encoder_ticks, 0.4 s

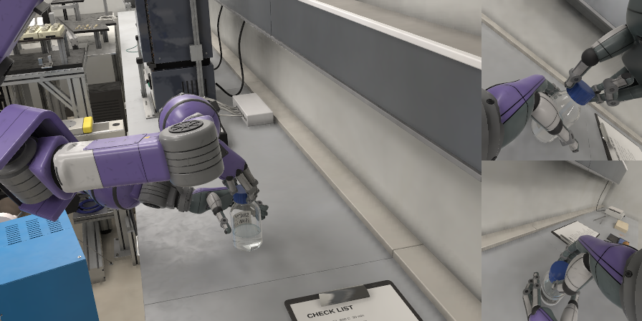R joints -38 107 61 124 66 -113 161, 415 -412 138, 31 -12 -94, -34 -94 0, 38, tips 15 21 124, 23 73 125, 7 74 125, -10 43 56. L joints 78 -17 -85 68 5 -26 128, 413 -415 71, -20 -92 -34, -98 22 0, 96, tips 15 12 123, 21 -106 124, 4 -106 125, -13 -107 122. Torso joints 455. Camera -460 -999 687, 76 51 -41, 53 -84 -6
1612,3269,2738,3455,2795,766,3875,38,15,21,124,23,73,125,7,74,125,-10,43,56,2930,1857,1085,2826,2104,1757,3506,96,15,12,123,21,-106,124,4,-106,125,-13,-107,122,455

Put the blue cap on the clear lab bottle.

1612,3267,2738,3455,2796,767,3873,23,19,61,108,21,52,119,6,53,117,-10,43,56,2924,1839,1088,2804,2096,1761,3503,96,15,12,123,21,-106,124,4,-106,125,-13,-107,122,455
